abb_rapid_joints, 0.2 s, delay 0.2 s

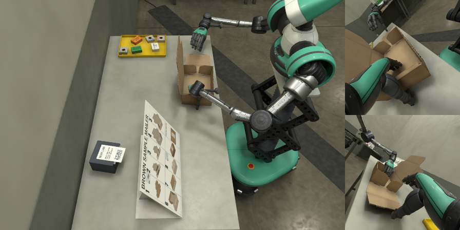R joints 10 44 4 84 121 -78 -83, 462 -283 82, 22 63 -74, 25 70 67, 96, tips 15 -9 124, 21 102 125, 4 102 125, -13 103 122, -28 100 105. L joints 51 33 -52 85 86 -75 -59, 485 73 16, 1 -2 -100, 8 100 -2, 96, tips 15 12 123, 21 -106 124, 4 -106 125, -13 -107 122, -28 -105 102. Torso joints 292. Base. Camera 618 1160 1208, 0 -63 -77, -100 0 0
T_ROB_R: MoveAbsJ [10.5,44.3,3.8,84.4,121.5,-78.3,-82.7], vmax, fine, tool0;
T_ROB_R: g_MoveTo 95.9;
T_ROB_R: Set_thumb [14.6,-8.6,123.8];
T_ROB_R: Set_index [21.1,102.2,125.4];
T_ROB_R: Set_middle [4.1,102.4,124.8];
T_ROB_R: Set_ring [-12.9,103.0,121.9];
T_ROB_R: Set_little [-27.6,100.2,104.5];
T_ROB_L: MoveAbsJ [51.4,32.9,-51.7,84.6,85.9,-75.3,-59.5], vmax, fine, tool0;
T_ROB_L: g_MoveTo 96.0;
T_ROB_L: Set_thumb [15.0,11.8,123.1];
T_ROB_L: Set_index [20.9,-105.7,124.2];
T_ROB_L: Set_middle [4.0,-106.3,125.1];
T_ROB_L: Set_ring [-12.6,-106.5,121.8];
T_ROB_L: Set_little [-27.6,-104.6,101.9];
Set_torso [292.1];
Set_base [0.0,0.0,0.0];

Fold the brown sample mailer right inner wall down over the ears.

T_ROB_R: MoveAbsJ [11.1,42.9,2.8,81.9,120.7,-78.7,-85.0], vmax, fine, tool0;
T_ROB_R: g_MoveTo 95.5;
T_ROB_R: Set_thumb [14.8,-8.3,123.6];
T_ROB_R: Set_index [21.1,102.3,125.7];
T_ROB_R: Set_middle [4.1,102.6,124.8];
T_ROB_R: Set_ring [-12.9,103.2,121.9];
T_ROB_R: Set_little [-27.9,102.0,103.5];
T_ROB_L: MoveAbsJ [51.4,32.3,-52.7,83.8,84.9,-75.3,-59.3], vmax, fine, tool0;
T_ROB_L: Set_thumb [14.9,11.1,123.6];
T_ROB_L: Set_index [20.8,-105.5,124.7];
T_ROB_L: Set_middle [3.3,-106.5,125.9];
T_ROB_L: Set_ring [-12.5,-106.5,121.8];
T_ROB_L: Set_little [-27.1,-105.2,101.5];
Set_base [0.1,0.0,0.0];
